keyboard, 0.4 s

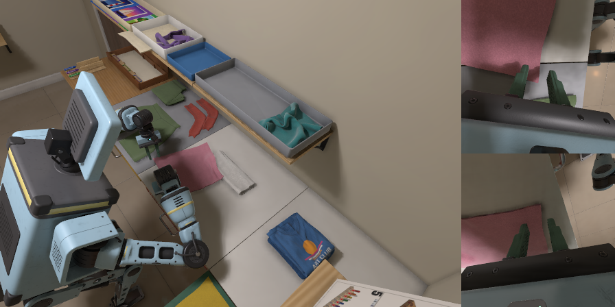R -252 1024 659, -14 95 28, -90 0 -44, 33. L -351 1021 867, 13 95 -28, -90 -1 -44, 33. Base. Camera 1831, 3 75 66, 100 -3 0

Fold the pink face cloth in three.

R> f23 w3 L> d6 f27 w2 e1
